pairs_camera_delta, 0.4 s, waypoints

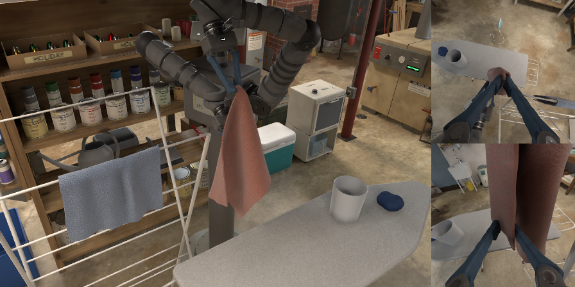R 100 37 1170, 41 81 -41, -88 25 -40, 14. L 55 -159 1021, 32 95 3, -82 30 -48, 2. Camera 1832, 0 -85 -53

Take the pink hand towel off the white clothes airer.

R: position x=-4 y=+0 z=+11 rotation rx=+0.1 ry=+0.0 rz=+0.0 | L: position x=+0 y=+0 z=+0 rotation rx=+0.0 ry=+0.1 rz=+0.0 grip=-2
